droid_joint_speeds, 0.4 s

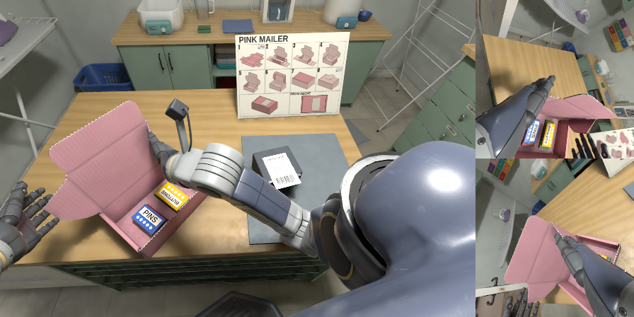R joints 24 23 -56 130 8 -83 126, 449 8 1095, 43 87 -24, 69 -48 -54, 29, tips 55 104 75, 27 143 96, 5 152 104, -18 145 97, -40 123 85. L joints 61 17 -53 131 41 -82 95, 457 125 1088, 40 -89 -24, -71 -46 53, 30, tips 56 -104 74, 27 -144 97, 5 -154 102, -18 -145 97, -40 -125 83. Torso joints 617. Base. Head -32 52. Camera 96 -40 1471, 52 -33 -79, -53 -85 0

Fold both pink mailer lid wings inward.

[0.13, -0.13, -0.02, 0.11, 0.10, -0.01, -0.19, 0.70, 0.000, 0.000, 0.000, 0.000, -0.001, 0.003, 0.000, 0.005, -0.005, 0.000, 0.000, 0.000, 0.000, 0.000, 0.000, 0.00, 0.00, 0.00, 0.00, 0.00, 0.00, 0.00, 0.69, 0.000, 0.000, 0.000, 0.000, 0.000, 0.000, 0.000, 0.000, 0.000, -0.001, -0.005, -0.003, 0.000, 0.000, 0.000, 0.000, 0.000, 0.000, 0.000, 0.00, 0.00]
